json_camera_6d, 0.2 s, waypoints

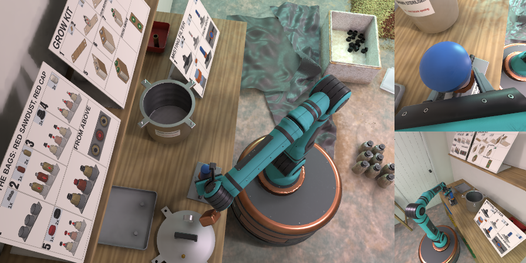R 32 186 1549, -20 -19 96, 95 -26 14, 58. Base. Camera 1546, 2 -45 -89
{"arm": {"position": [0.032, 0.186, 1.549], "rotation": [-0.226, -0.945, -0.237, 0.954, -0.264, 0.144], "gripper": 0.058}, "base": [0.000, 0.000, 0.000]}

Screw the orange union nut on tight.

{"arm": {"position": [0.030, 0.188, 1.548], "rotation": [-0.130, -0.966, -0.222, 0.983, -0.155, 0.098], "gripper": 0.046}, "base": [0.000, 0.000, 0.000]}
